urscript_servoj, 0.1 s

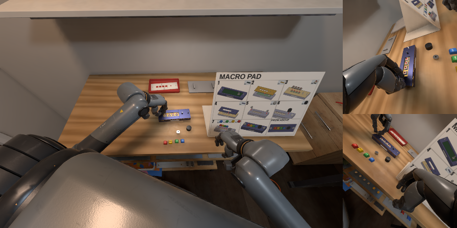R joints -5 45 -42 143 13 -75 28, 370 -101 53, -5 -3 -100, 85 52 -5, 31, tips 17 23 123, 26 71 125, 6 71 125, -13 40 67. L joints -12 35 -12 134 32 -72 0, 443 221 46, 0 0 -100, -87 48 0, 6, tips 16 -35 124, 25 -59 124, 6 -56 124, -14 -43 56. Torso joints 633. Head 22 56. Camera 116 26 595, 52 21 -83, 37 -93 0
servoj([-0.0896, 0.7792, -0.7284, 2.5038, 0.2239, -1.3037, 0.4974]) # right
rq_move(172) # right
set_thumb([0.017, 0.023, 0.123]) # right
set_index([0.026, 0.071, 0.125]) # right
set_middle([0.006, 0.071, 0.125]) # right
set_ring([-0.013, 0.040, 0.067]) # right
servoj([-0.2174, 0.6030, -0.2105, 2.3301, 0.5570, -1.2535, 0.0085]) # left
rq_move(238) # left
set_thumb([0.016, -0.035, 0.124]) # left
set_index([0.025, -0.059, 0.124]) # left
set_middle([0.006, -0.056, 0.124]) # left
set_ring([-0.014, -0.043, 0.056]) # left
set_torso([0.633])
set_head([0.3824, 0.9779])

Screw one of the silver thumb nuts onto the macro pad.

set_thumb([0.017, 0.023, 0.124]) # right
set_index([0.026, 0.070, 0.125]) # right
set_middle([0.006, 0.070, 0.125]) # right
set_ring([-0.013, 0.040, 0.066]) # right
servoj([-0.2202, 0.6018, -0.2130, 2.3285, 0.5531, -1.2492, 0.0074]) # left
rq_move(255) # left
set_thumb([0.017, -0.044, 0.121]) # left
set_index([0.025, -0.053, 0.123]) # left
set_middle([0.006, -0.052, 0.122]) # left
set_ring([-0.013, -0.043, 0.056]) # left
